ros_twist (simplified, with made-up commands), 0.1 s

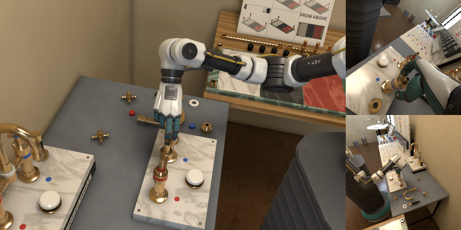R 405 -330 162, 0 0 -100, 13 99 0, 53, tips 15 13 124, 24 80 126, 6 80 125, -10 40 66, -22 39 59. Base. Camera 531 430 938, -12 -72 -69, -99 8 8

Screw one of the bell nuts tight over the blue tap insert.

twist: {linear: {x: -0.001, y: 0.001, z: 0.004}, angular: {x: 0.02, y: -0.02, z: 0.37}}
gripper: {position: 0.053}
thumb: {thumb_x: 0.000, thumb_y: 0.000, thumb_z: 0.000}
index: {index_x: 0.000, index_y: 0.000, index_z: 0.000}
middle: {middle_x: 0.000, middle_y: 0.000, middle_z: 0.000}
ring: {ring_x: 0.000, ring_y: 0.000, ring_z: 0.000}
little: {little_x: 0.000, little_y: 0.000, little_z: 0.000}
cmd_vel: {linear: {x: 0.000, y: 0.000}, angular: {z: 0.00}}
